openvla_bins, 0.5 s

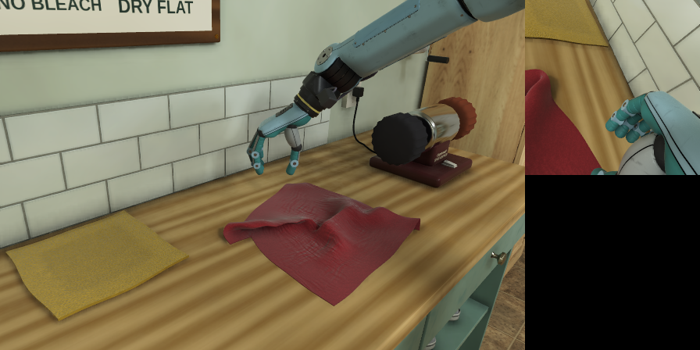R 26 -15 846, -3 92 39, -100 -5 4, 46, tips 15 16 124, 21 78 125, 4 78 125, -13 78 121, -27 80 109. Camera 1285, 3 -92 -39

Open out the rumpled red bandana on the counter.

108 145 95 126 191 154 124 128 128 128 128 128 128 128 128 128 128 128 128 128 128 128
